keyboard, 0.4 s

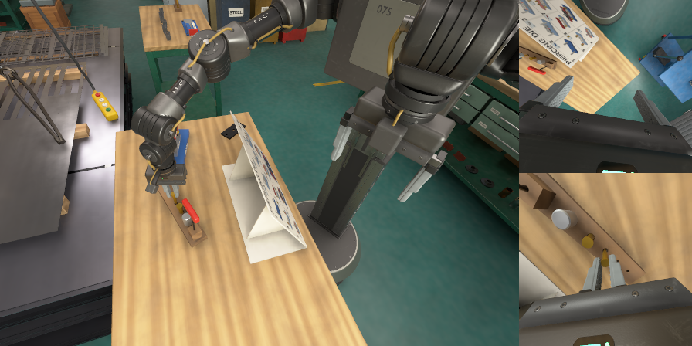R -243 706 507, 0 100 0, -100 0 -7, 15. L 196 299 272, 0 100 0, 74 0 -67, 110. Base. Camera 1635, 5 76 65, 100 -6 0

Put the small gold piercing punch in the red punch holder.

R> r19 x5
